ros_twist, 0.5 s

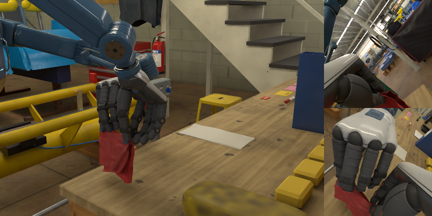R 692 -498 1010, -17 -14 -98, 67 71 -21, 0, tips 22 49 175, 29 70 178, 6 66 177, -18 70 172, -39 73 155. L 621 -428 1020, -15 -56 -81, 58 61 -53, 0, tips 19 -56 177, 32 -71 178, 5 -73 179, -18 -70 173, -39 -73 155. Camera 681 -1381 1345, 10 96 -28, 99 -11 -1

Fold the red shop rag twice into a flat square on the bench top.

right_twist: {linear: {x: 0.003, y: 0.000, z: -0.045}, angular: {x: -0.18, y: 0.20, z: 0.00}}
right_gripper: {position: 0.000}
right_thumb: {thumb_x: 0.000, thumb_y: 0.000, thumb_z: 0.000}
right_index: {index_x: 0.000, index_y: 0.000, index_z: 0.000}
right_middle: {middle_x: 0.000, middle_y: 0.000, middle_z: 0.000}
right_ring: {ring_x: 0.000, ring_y: 0.000, ring_z: 0.000}
right_little: {little_x: 0.000, little_y: 0.000, little_z: 0.000}
left_twist: {linear: {x: 0.007, y: 0.002, z: -0.045}, angular: {x: -0.33, y: 0.39, z: 0.01}}
left_gripper: {position: 0.000}
left_thumb: {thumb_x: 0.000, thumb_y: 0.000, thumb_z: 0.000}
left_index: {index_x: 0.000, index_y: 0.000, index_z: 0.000}
left_middle: {middle_x: 0.000, middle_y: 0.000, middle_z: 0.000}
left_ring: {ring_x: 0.000, ring_y: 0.000, ring_z: 0.000}
left_little: {little_x: 0.000, little_y: 0.000, little_z: 0.000}
